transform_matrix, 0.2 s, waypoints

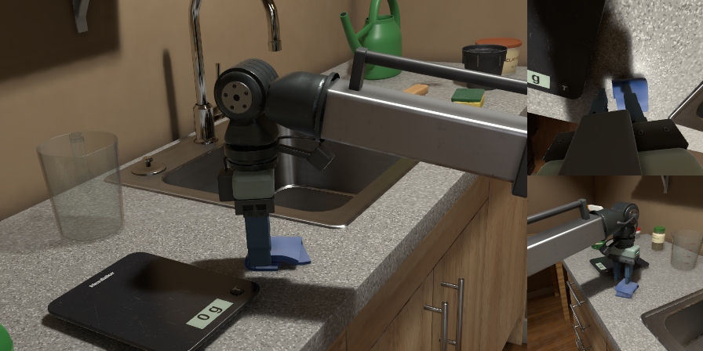R 756 -445 941, 0 0 -100, -23 -97 0, 32. Camera 892 342 1353, -17 -92 -36, -98 21 -7
matrix: 0.974 -0.226 0.001 0.756 -0.226 -0.974 0.000 -0.445 0.001 0.000 -1.000 0.941; gripper: 0.032

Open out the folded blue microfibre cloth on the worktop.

matrix: 0.974 -0.226 0.001 0.756 -0.226 -0.974 0.000 -0.445 0.001 0.000 -1.000 0.940; gripper: 0.000
